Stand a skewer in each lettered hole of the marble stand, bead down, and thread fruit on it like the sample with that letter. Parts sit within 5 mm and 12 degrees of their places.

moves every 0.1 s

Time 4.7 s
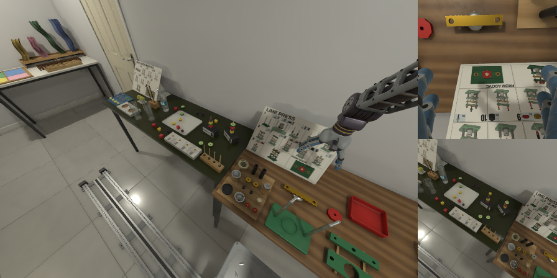C546 R622622341500600500421500562126t518426647i518574647m482574647r482426647e586498278 E538546

hold
B500502500
B500506500
B500512500
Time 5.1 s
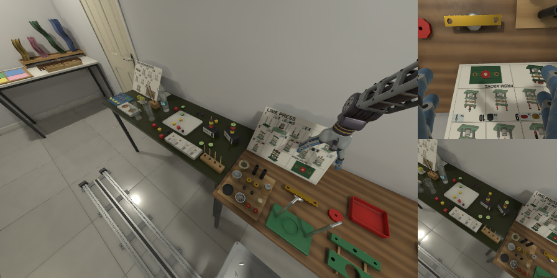C546 R622622341500600500421500562126t518426647i518574647m482574647r482426647e586498278 E538546

B500518500
B500524500
B500530500
B500535500
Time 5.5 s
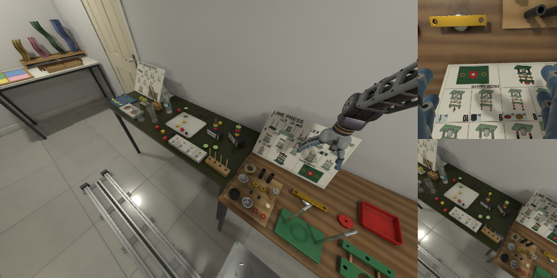C546 R622622341500600500421500562126t518426647i518574647m482574647r482426647e587498277 E538546

B500540500
B500545500
B500551500
B500555500
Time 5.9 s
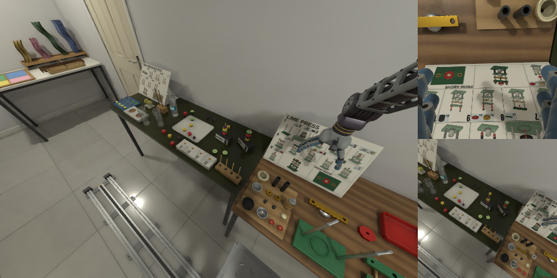C546 R622622341500600500421500562126t518426647i518574647m482574647r482426647e588498276 E538546

B500558500
B500561500
B500565500
B499568500
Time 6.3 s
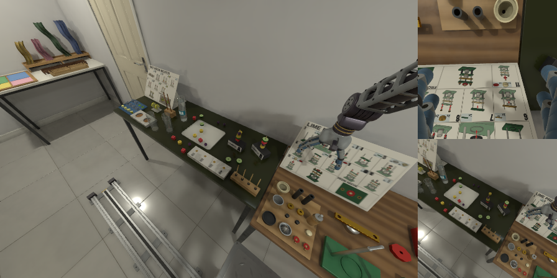C546 R622622341500600500421500562126t518426647i518574647m482574647r482426647e589498276 E538546

B499570500
B500572500
B500573500
B500574500
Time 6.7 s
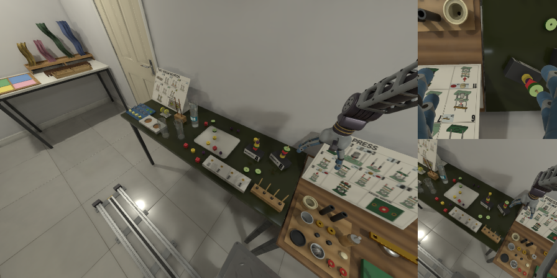C546 R622622341500600500421500562126t518426647i518574647m482574647r482426647e589498276 E538546

B500574500
B500574499
B500574499
B500573500
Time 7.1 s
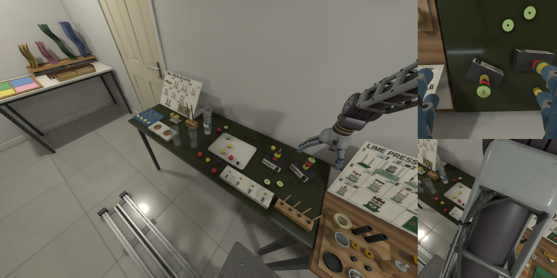C546 R622622341500600500421500562126t518426647i518574647m482574647r482426647e589498276 E538546

B500571501
B500568500
B500566500
B499563500
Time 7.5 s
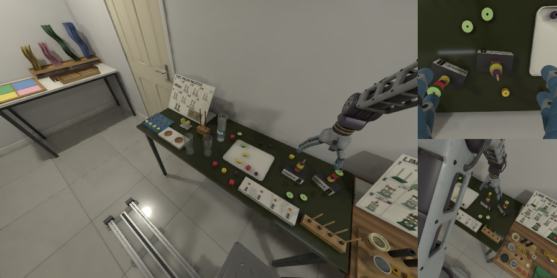C546 R622622341500600500421500562126t518426647i518574647m482574647r482426647e586498278 E538546

B499559500
B500555500
B500551500
B500547500
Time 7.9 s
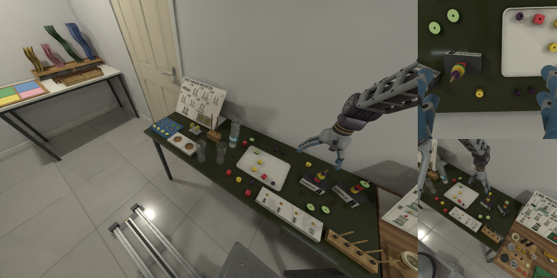C546 R622622341500600500421500562126t518426647i518574647m482574647r482426647e588498277 E538546

B500542500
B500537500
B500532500
B500526500
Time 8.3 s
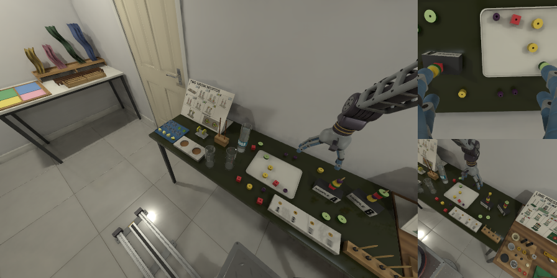C546 R622622341500600500421500562126t518426647i518574647m482574647r482426647e586498278 E538546

B500520500
B500514500
B500508500
hold
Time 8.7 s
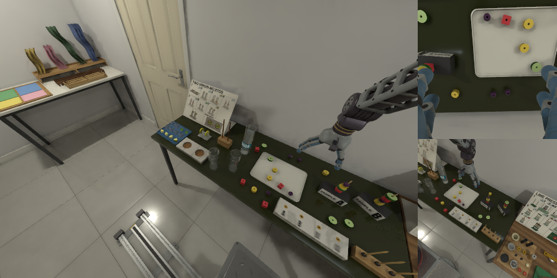C546 R622622341500600500421500562126t518426647i518574647m482574647r482426647e586498278 E538546

hold
hold
hold
hold
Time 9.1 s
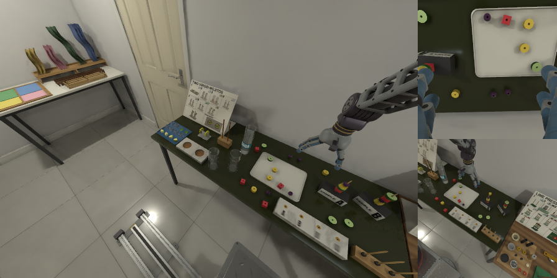C546 R622622341500600500421500562126t518426647i518574647m482574647r482426647e586498278 E538546

R500499500e500499499
Re500500499
Re499501499
R499500499e500500498
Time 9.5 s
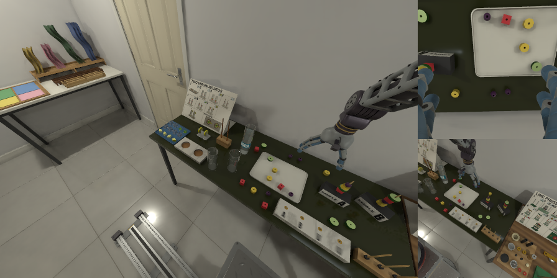C546 R620619338500600500421500562126t518426647i518574647m482574647r482426647e584495276 E538546

R499499499e499501498
Re499502498
Re500503497
Re499504496
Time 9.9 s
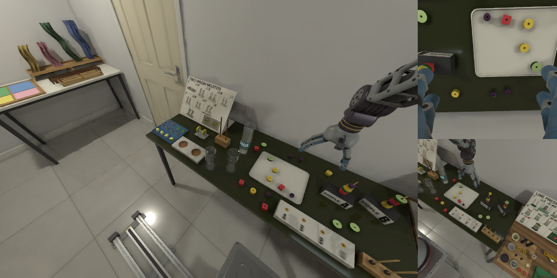C546 R616612334500600500421500562126t518426647i518574647m482574647r482426647e581489270 E538546

Re499505496
Re499506495
Re498507494
Re498509494
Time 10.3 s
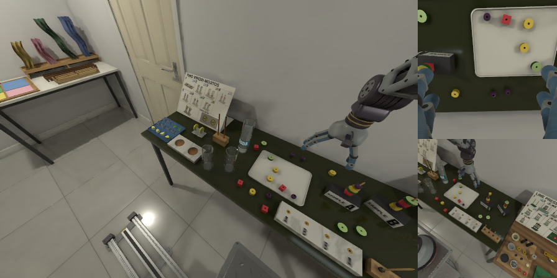C546 R613604330500600500421500562126t518426647i518574647m482574647r482426647e577484264 E538546

Re498509493
Re498510493
Re498511493
Re498511493
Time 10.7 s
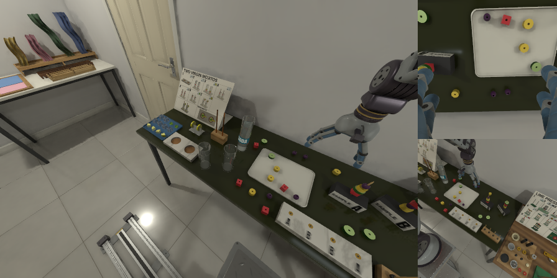C546 R609594325500600500421500562126t518426647i518574647m482574647r482426647e572477256 E538546

Re498511493
Re498512494
Re498513494
Re498513493
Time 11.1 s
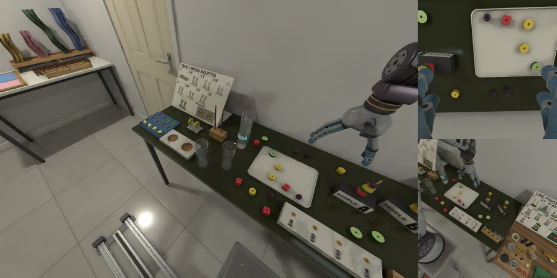C546 R607585322500600500421500562126t518426647i518574647m482574647r482426647e568474250 E538546

Re498514493
Re498515494
Re498515494
Re498513495
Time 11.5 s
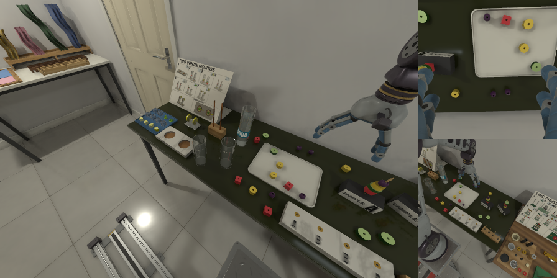C546 R605576319500600500421500562126t518426647i518574647m482574647r482426647e565471244 E538546

Re499511496
R500501501e499509497
Re499508498
hold
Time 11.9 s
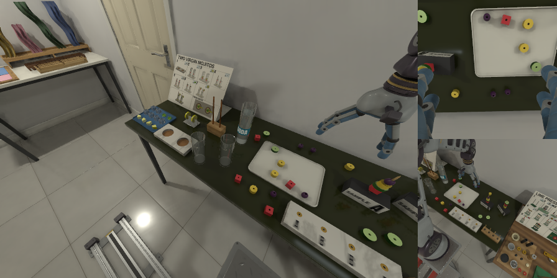C546 R604572318500600500421500562126t518426647i518574647m482574647r482426647e564471242 E538546

Re500505499
hold
hold
hold
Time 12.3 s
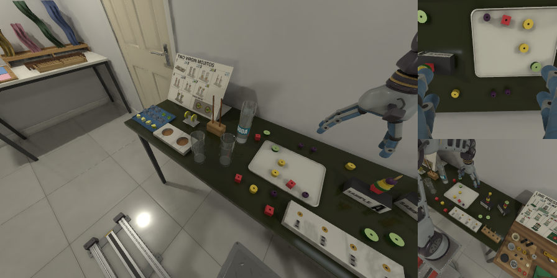C546 R604570318500600500421500562126t518426647i518574647m482574647r482426647e563471241 E538546

R501501500
hold
hold
E496500
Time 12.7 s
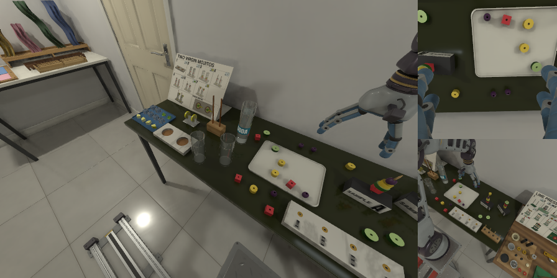C546 R604570318500600500421500562126t518426647i518574647m482574647r482426647e563471241 E538546

E479501
E449502
E415504
E385505
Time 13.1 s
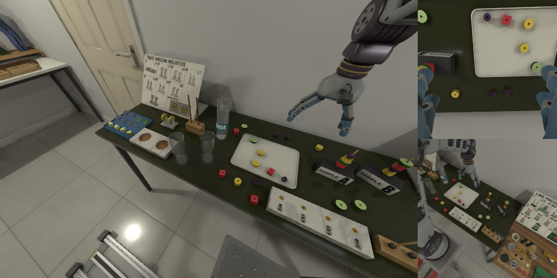C547 R580570340500600500409500542126t518426647i518574647m482574647r482426647e558470256 E524546

E365506
E359506
E367506
E389505
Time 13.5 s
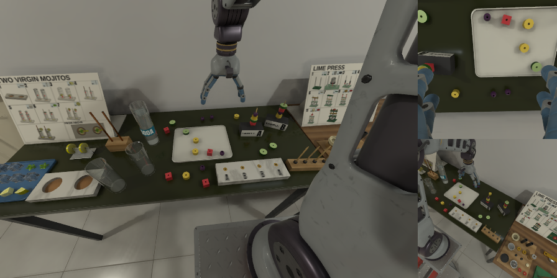C548 R504570366500600500401500484126t518426647i518574647m482574647r482426647e533470284 E491548

E422503
hold
hold
hold
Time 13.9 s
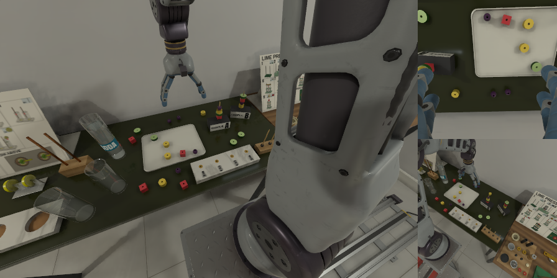C548 R476570364500600500406500465126t518426647i518574647m482574647r482426647e520470289 E479548

hold
hold
hold
hold
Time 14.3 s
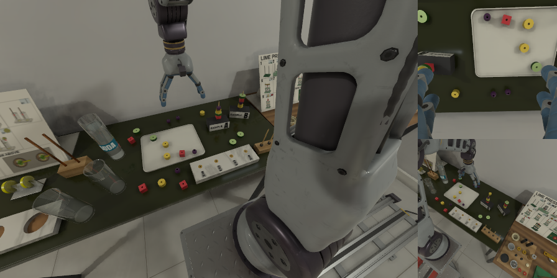C548 R475570364500600500407500464126t518426647i518574647m482574647r482426647e520470289 E479548

hold
hold
hold
hold
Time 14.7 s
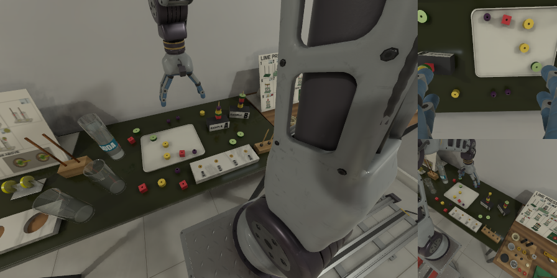C548 R475570364500600500407500464126t518426647i518574647m482574647r482426647e520470289 E479548

hold
hold
hold
hold
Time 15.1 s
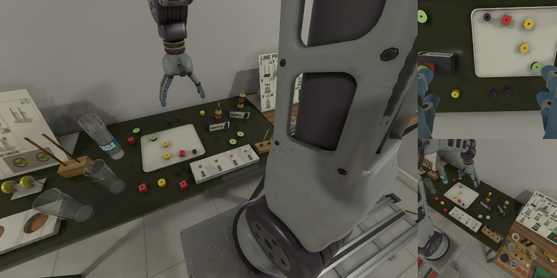C548 R475570364500600500407500464126t518426647i518574647m482574647r482426647e520470290 E479548

hold
R506499499t500503500i500497500m500497500r500503500
R513498497499501500500t500506500i500494500m500494500r500506500
R525497495498505499500t500509500i500491500m500491500r500509500
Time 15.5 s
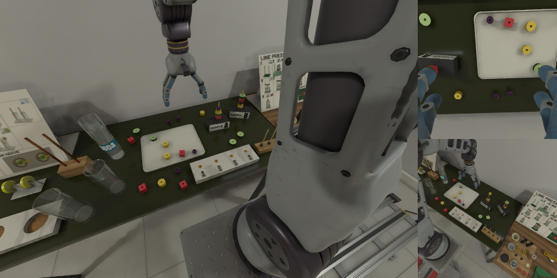C548 R478569363500600499406500465125t518430647i518570647m482570647r482430647e522469288 E479548

R534497494496508498500t500510500i500490500m500490500r500510500
R541497492494512498500t500509500i500490500m500490500r500510500
R543498492493514498500t500507500i500490500m500490500r500510500
R544497492492515498500t500505500i500489500m500489500r500511500
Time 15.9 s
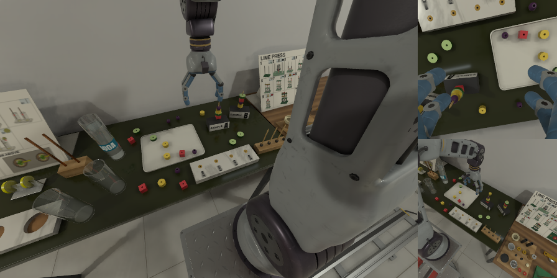C548 R497568359501599490401500484097t518442647i518556647m482556647r482444647e527468285 E479548

R544496492491516499500t500505500i500489500m500489500r500511500
R544494493491516499500t500506500i500489499m500489499r500511499
R543495493491516499500t500507499i500489494m500489494r500511494
R542495492492515500500t500508500i500489490m500489490r500511490
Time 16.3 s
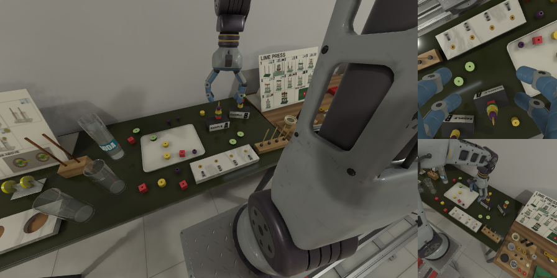C548 R516566356498597477400499508074t518450647i518541643m482541643r482459643e533467285 E479548

R542495492492515500500t500509498i500490487m500490487r500510487
R544496492491516500500t500509494i500491489m500491489r500509489
R545498493491516501500t500509491i500491494m500491494r500509494
R545499493492515502500t500509488i500490498m500490498r500510498
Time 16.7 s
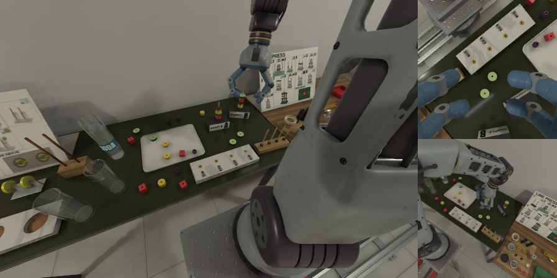C548 R532564352490594468404500528053t518461641i518530631m482530631r482470631e538467286 E479548

R545500494492515502500t500509490i500490499m500490499r500510499
R544498493492515503500t500509493i500489499m500489499r500511499
R543497492493515503500t500507498i500494500m500494500r500506500
R543497493493515503500t500506500i500495500m500495500r500505500
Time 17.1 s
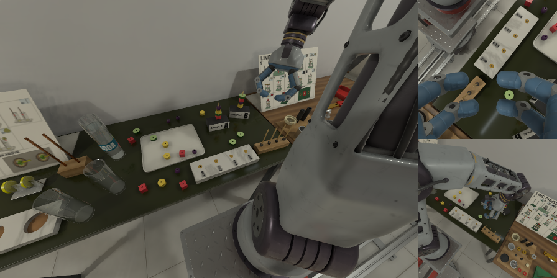C548 R553563348476589461415499552028t518474631i518518631m482518631r482482631e545468289 E479548

R542497495493514503500t500505500i500498500m500498500r500502500
R537497496495510502500t500507500
R530498496498505501500t500506500
R520499496499502501500t500506500
